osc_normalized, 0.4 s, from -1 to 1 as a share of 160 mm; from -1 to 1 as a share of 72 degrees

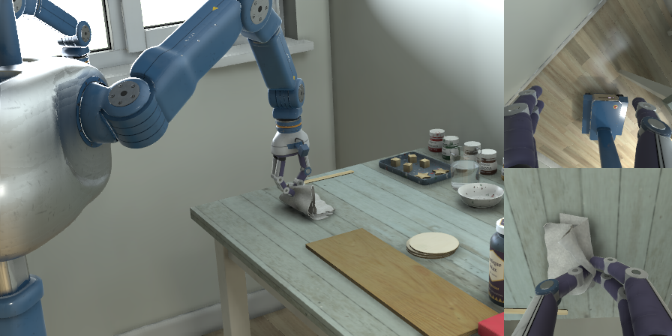R 570 -361 61, 1 0 -100, -71 71 -1, 0, tips 0 -4 145, 12 10 144, -12 8 147. L 659 225 186, 0 0 -100, 0 -100 0, 126, tips 0 75 145, 12 -74 147, -12 -74 147. Camera -1117 -874 759, 88 32 -34, 31 -95 -8

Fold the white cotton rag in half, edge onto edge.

[-0.166, 0.166, -0.159, 0.000, 0.000, 0.000, 1.00, 0.000, 0.000, 0.000, 0.000, 0.000, 0.000, 0.000, 0.000, 0.000, 0.000, 0.000, 0.000, 0.000, 0.000, 0.000, -1.00, 0.000, 0.000, 0.000, 0.000, 0.000, 0.000, 0.000, 0.000, 0.000]
